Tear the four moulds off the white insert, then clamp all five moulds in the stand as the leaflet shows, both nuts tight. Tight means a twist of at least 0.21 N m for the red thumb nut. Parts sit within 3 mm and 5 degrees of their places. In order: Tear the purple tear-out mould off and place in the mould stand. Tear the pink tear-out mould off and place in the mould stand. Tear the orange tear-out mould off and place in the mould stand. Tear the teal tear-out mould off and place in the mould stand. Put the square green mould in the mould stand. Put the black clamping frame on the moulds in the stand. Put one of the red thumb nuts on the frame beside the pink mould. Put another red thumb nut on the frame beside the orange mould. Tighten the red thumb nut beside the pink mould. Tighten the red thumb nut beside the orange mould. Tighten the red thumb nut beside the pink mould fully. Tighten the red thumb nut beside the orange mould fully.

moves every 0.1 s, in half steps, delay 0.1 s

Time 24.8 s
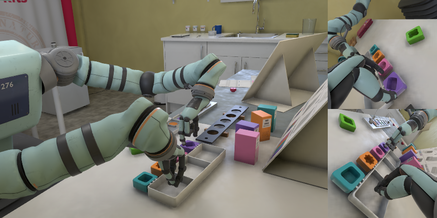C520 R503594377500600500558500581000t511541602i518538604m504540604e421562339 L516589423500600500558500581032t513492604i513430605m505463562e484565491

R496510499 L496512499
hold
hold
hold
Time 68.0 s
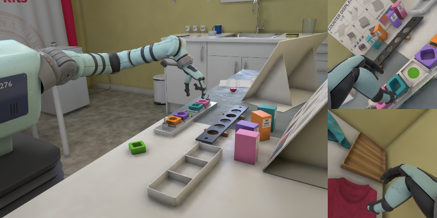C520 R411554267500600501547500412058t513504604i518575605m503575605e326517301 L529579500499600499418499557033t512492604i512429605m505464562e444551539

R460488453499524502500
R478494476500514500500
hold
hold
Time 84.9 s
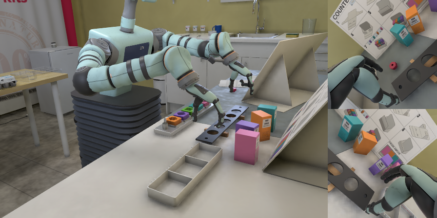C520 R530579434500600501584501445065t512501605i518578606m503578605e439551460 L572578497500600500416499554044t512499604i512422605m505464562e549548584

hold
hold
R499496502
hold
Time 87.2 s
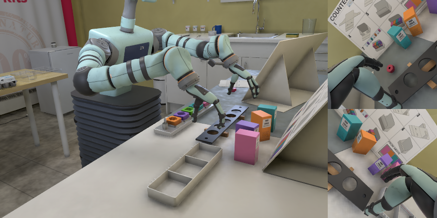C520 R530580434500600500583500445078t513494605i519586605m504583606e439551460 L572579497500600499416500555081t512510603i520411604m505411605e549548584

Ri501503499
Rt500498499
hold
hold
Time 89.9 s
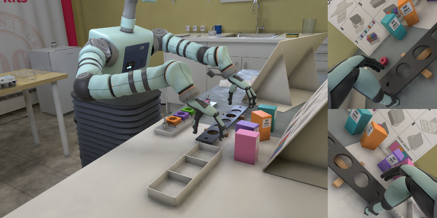C520 R531592436500600501584501446071t513498605i520581606m505582605e438557461 L572592499500600499416500555070t512501604i520421605m505418605e550556587

Rt500507500i500498500m500498500
Rt499500500i500501500m500499500 Lm500503500
Rt500506501i500497500m500496500
Rt500497500i500500499m500499500
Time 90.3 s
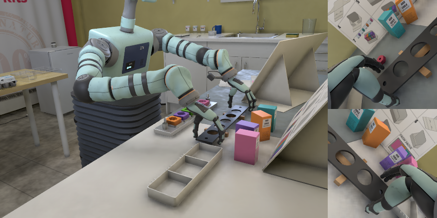C520 R531593436500600501584501446065t513502605i520580606m505579605e438557461 L572593499500600499416500555068t513501604i520421605m505420605e550556587

Rt500502500i500499500m500499500
R499494504t500507500i500498501m500497500
Rt500498499i500501500m500501500
Rt500496499
Ri500501499
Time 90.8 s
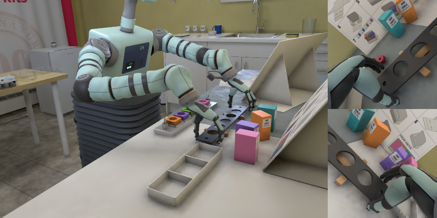C520 R531593437500600501584501446064t513502605i520579606m505579605e438557461 L572593499500600499416500555068t513501604i520421605m505420605e550556587

hold
hold
Rt500506500i500495500m500494500 Lt500494500i500507500m500505500
Rt500512500i500490500m500489500 Lt500488500i500512500m500511500
Rt500512500i500488500m500488500 Lt500487500i500513500m500512500
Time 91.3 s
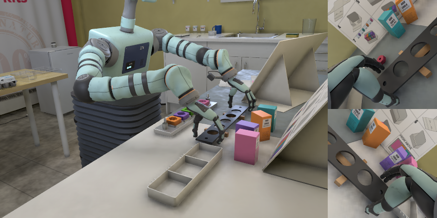C520 R531593437500600501584501446058t513504605i520575605m505575605e438557461 L572593499500600499416500555058t513496604i520426605m505424605e550556587

Rt500501500i500499500m500499500 Lt500490500i500505500m500511500
Rt500505500i500498500m500498499 Lt500501500i500501500m500500499
Rt501513499i500496500m500496499 Lt501493500i500503500m500502499
Rt501519498i499491500m500492499 Lt501485499i500507500m500505499
Rt501517498m500492499 Lt501480498i499509500m500508499
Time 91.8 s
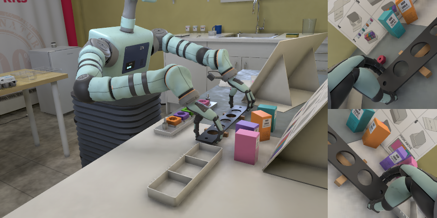C520 R531593437500600501584501446050t513509605i520572605m505571605e438557461 L572593499500600499416500555051t513493605i520430605m505429605e550556587

R499486504t501518497i499489499m500489498 L498488503i499510499
R499468504 L498470503t501481498i499511499m500509499
R500452503498500499500 L498454503
R499440502 L498444503
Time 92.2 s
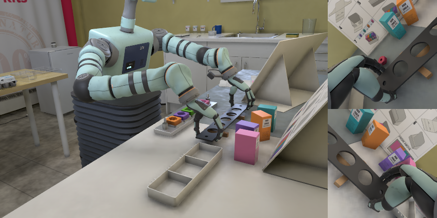C520 R531589437500600500584500446049t513509604i520570605m506570605e438555460 L572589499500600499416500554049t512492605i520430605m506430605e550554587

R499450502 L498452503
R500474503 L498474503
hold
hold
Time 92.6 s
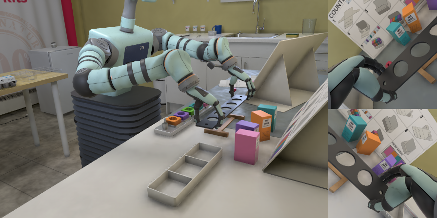C520 R531582437500600500584500446049t513509604i520570605m506570605e439552460 L572582499500600499416500554049t513492605i520430605m506430605e550551586

hold
R477490518 L480490518500502500500
R455486532500502500500 L459486532e515506523
R438480544 L444482543500502500500e519506528
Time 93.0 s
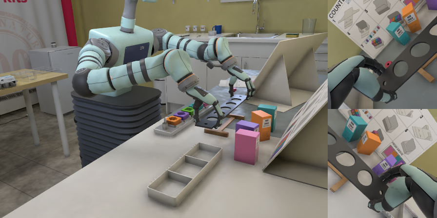C520 R528581439500600500584500446049t513509604i520570605m506570605e433551459 L569581501500600499417500555049t513492605i520430605m506430605e552552589

R426478555500502500500 L433478548502504501500
R420480556502504501500 L429478550502504501500
R423480553502504501500 L430478548502504501500
R438480544 L444480541
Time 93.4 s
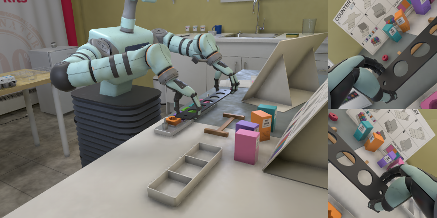C520 R512577450501600499583499444049t513509604i520570605m506570605e416542459 L555577511500600499418501557049t513492605i520430605m506430605e556553595

R457484533502502501500 L461484531502502501500
R477492518 L477492518
R491498506 L493498507
L499500502
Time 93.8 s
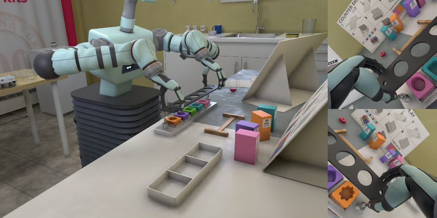C520 R504575456501600500582499443049t513509604i520570605m506570605e411537460 L548575516500600499419501558049t513492605i520430605m506430605e557552597

hold
hold
hold
hold
R485512514 L484510515
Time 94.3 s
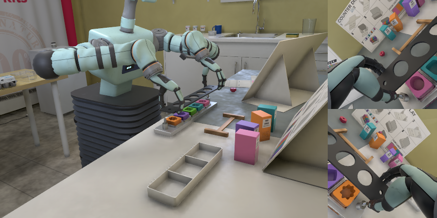C520 R504576456500600500582500443049t513509604i520570605m506570605e411536460 L548575516500600500419500558049t513492605i520430605m506430605e557552596

R474526523 L471526523
R477528518 L476528520
R487526511 L487526511
R496518505 L496518505500500503500
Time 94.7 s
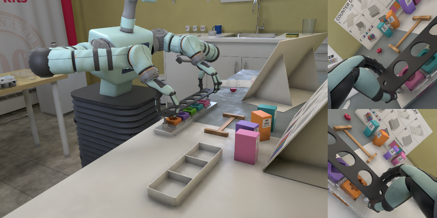C520 R500581459501600500582499443049t513509604i520570605m506570605e407536461 L544581520500600499419501558049t513492605i520430605m506430605e557556599

R500506503 L500506503
R500500503 L500500503
R498498506 L498498506
R496498505 L496498505
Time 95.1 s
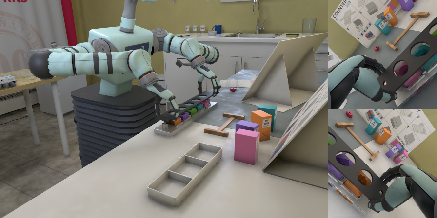C520 R500584459500600500582500443049t513509604i520570605m506570605e407537461 L544583520499600500419499558049t513492605i520430605m506430605e557557599

R496498502i500492500m499491499 L496498502
R498498499 L497498500
L500498500
hold
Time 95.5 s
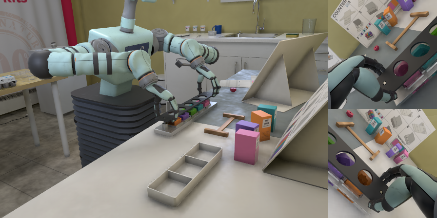C520 R500584459500600500582500443049t513509604i520570606m505570605e406536461 L543584520499600500419499558049t513492605i520430605m506430605e557557599

R500498503 L499498504
hold
hold
hold
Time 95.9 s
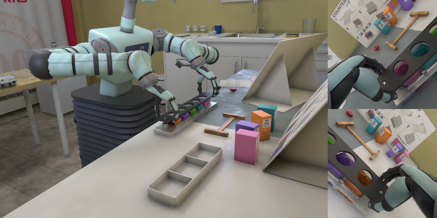C520 R500584459500600500582500443049t513509604i520570606m505570605e407537461 L543584520499600500419499558049t513492605i520430605m506430605e557557599

R498502503 L499504502
R498510503 L498512503
R498514503 L498514503498500499500
R498512503 L498514503
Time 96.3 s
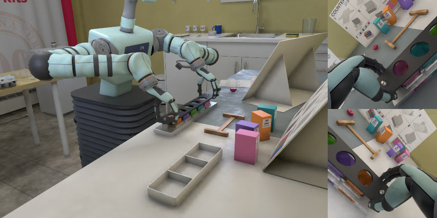C520 R500587459500600500582500443049t513509604i520570606m505570605e407538461 L543587520499600499419500558049t513492605i520430605m506430605e557559599

R499506504
hold
R499500502
hold
Rt502514499i499493499m500493499 Lt500486498i500507499m499506499
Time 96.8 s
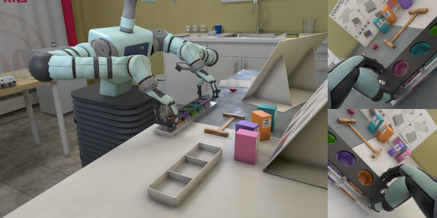C520 R500588459501600500582499443049t512509604i520570606m505570605e407539461 L543587520500600499419500558049t513492605i520430605m506430605e557559600

R500498503t501505500i500498500m500498500 Lt500495500i500503500m500502500
Rt500499500i500501500m500501500 Lt500501500i500499500m500499500
R499498502t500499500i500502500 L500498503t500501500i500499500
Rt500499500i500502500m500502500 Lt500502500i500498500m500498500
Rt500498500i500502500m500503500 Lt500502500i500497500m500497500
Rt500494500i500505500m500506500 Lt500505500i500495500m500494500
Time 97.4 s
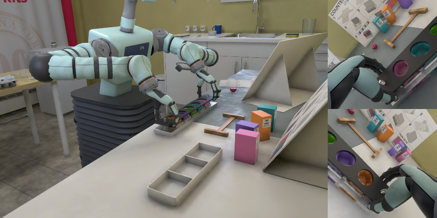C520 R500588459500600500582500443054t512506604i520573605m505573605e407539461 L543588520500600499419500558054t513495605i520428605m506428605e557560600

Ri500504500m500505500 Lt500504500
Rt500496500m500502500 Lt500502500i500497500m500497500
R499482502 L499486502
R499452502 L499466502
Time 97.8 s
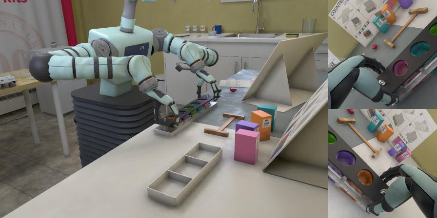C520 R500587459500600500582500443063t512501604i520577606m505577605e406538461 L543587520499600499419500558062t513498605i520424605m506423605e557559599

R517436507500498500500 L504450508501502498500
R550440519500494500500t500501500 L514446522501508498500
R583454528502492501500 L527454537500514500500
R601470534499492502500 L542472555499518502500e522512562
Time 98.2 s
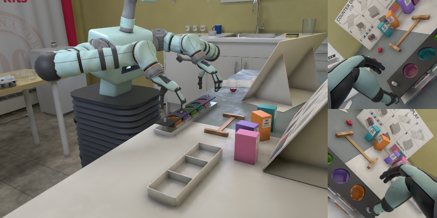C520 R510575462500600501584501446062t512502604i520577605m505577605e419541459 L547576524500600500422501563062t513498605i520424605m506423605e560553604

R607484536497490500500 L548488567502522501500e519528580
R606490537498488499500 L550494571500528500500
R605494536500488497500 L548496570500532500500
R605498536500488497500 L548496570500532500500
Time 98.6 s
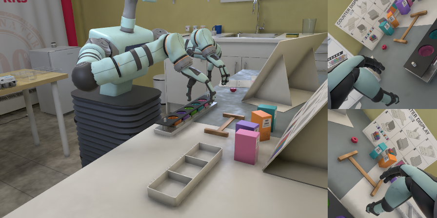C520 R535573469499600501588501453062t512502604i520577605m505577605e445548460 L558575538500600499437500578062t513498605i520424605m506423605e564559623

R603500535500488497500 L551496569500532500500
R606500534500490497500 L552500567503532500500e492524576
R606504534498490499500 L550504568503532500500e488524568
R604508533500488497500 L550506568500530500500e486520564
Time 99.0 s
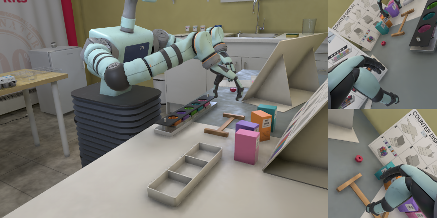C520 R559574476498600501592502461062t512502604i520577605m505577605e468550470 L570576553500600500458500591062t513498605i520424605m506423605e563563641

R600514533498490496500 L548508564500526500500e485516555
R594522531498492496500 L542514558501522498500e484516543
R582526527498492496500 L533516546501518498500
R562524517498494496500 L524514535500512500500
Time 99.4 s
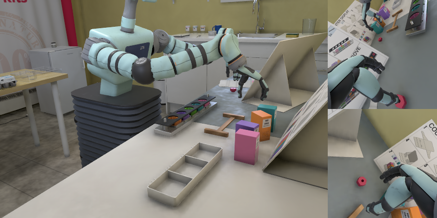C520 R580578483498600500595502469062t512502604i520577605m505577605e486549485 L580579565500600499475500597062t513498605i520424605m506423605e560567652

R539518508 L516508522500508500500
R513510502500500497500 L504502508
hold
L496496499
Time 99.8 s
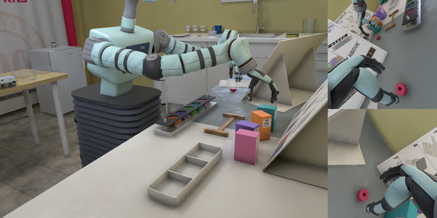C520 R586581484499600500595501470062t512502604i520577605m505577605e490548490 L582581568499600499479501598062t513498605i520424605m506423605e559568655

hold
hold
hold
R494498498 L497496498
hold
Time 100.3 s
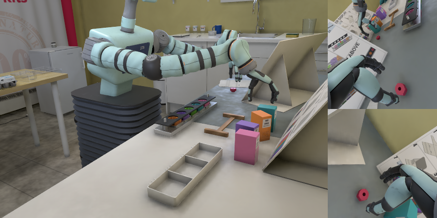C520 R586581484499600500595500470062t512502604i520577605m505577605e490548490 L582581568500600499478500598062t513498605i520424605m506423605e559568655

hold
hold
R495514506 L498516506
R493534513 L497536510
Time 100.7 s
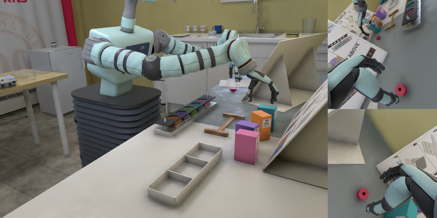C520 R586583484500600500595500470062t512502604i520577605m505577605e490549489 L582582569500600499478500598062t513498605i520424605m506423605e558569655

R495542511 L496542512
R497542508 L497542508
R496538505 L496538502e486530495
R496528502 L496528502e489526492
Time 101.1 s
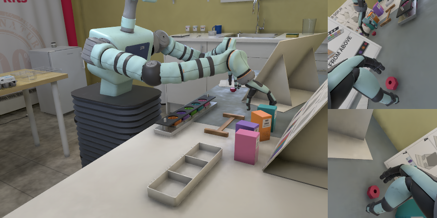C520 R586592486499600500595501470062t512502604i520577605m505577605e489554490 L582592570499600499479500598062t513498605i520424605m506423605e554575657

R496514499 L497512500501500498500
hold
hold
hold
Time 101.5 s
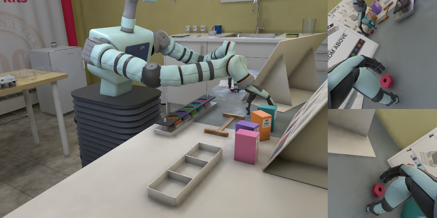C520 R586595486500600500595500470062t512502604i520577605m505577605e489555490 L582594570500600500479500598062t513498605i520424605m506423605e554576657

Rt500504500i500498500m500497500 Lt500498500i500503500m500503500
Rt500509500i500492500m500492500 Lt500492500i500508500m500508500
Rt500513500i500489500m500488500 L497498500t500488500i500512500m500512500
Rt500512500i500489500m500488500 Lt500489500i500512500m500512500
Rt500511500i500488500m500488500 Lt500490500i500512500m500512500
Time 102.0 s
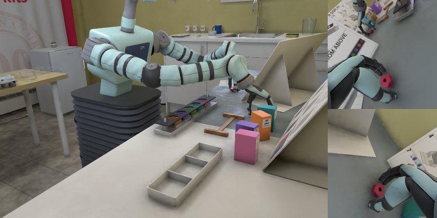C520 R586595486499600500595500470041t512513604i520567606m505566606e489555490 L582594570500600500479500598042t513488605i520434605m506434606e554576657

Rt500510500i500488500m500488500 Lt500490500i500512500m500512500
Rt500509500i500494500m500494500 Lt500490500i500505500m500506500
Rt500502500i500494500m500495500 Lt500497500i500503500
Ri500498499m500498499 Lt500498499i500502499m500502499
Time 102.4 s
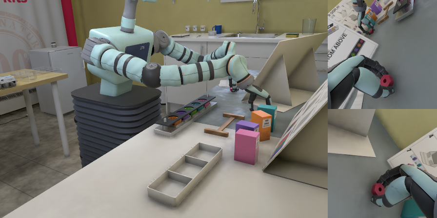C520 R586595486500600500595500470025t512520605i520558606m505557606e489555490 L582594570500600500479500598025t513480605i520443606m506443606e554576657

Rt501504499i499496499m500496498 Lt500495498i499505499m500505498
Rt501510497i499495498m500495497 Lt501491497i499506498m499506497
Rt501511497i499496499m500496498 Li499505499m499505498
R494494501t501512497i499494499m500495499 L497492500t501490498i499506499m500505499
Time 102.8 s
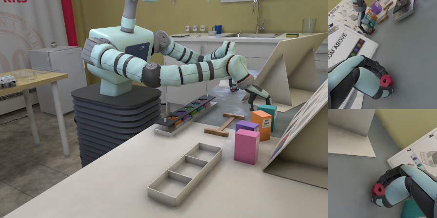C520 R586595486499600500595500470023t512520604i520556605m505555605e489555490 L582594570500600500479500598023t513480604i520445605m505445604e554576657

R494476501 L497476500
R497458500t501510498 L498458499
R497442500 L497444498
R496438499501500498500 L496438499
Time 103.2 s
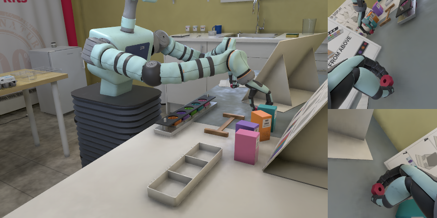C520 R586587486500600500595500470023t512520604i520556606m505555605e490552490 L582587570500600500479500598023t513480604i520445605m506445605e556571657

R496458499 L497458500
hold
hold
hold
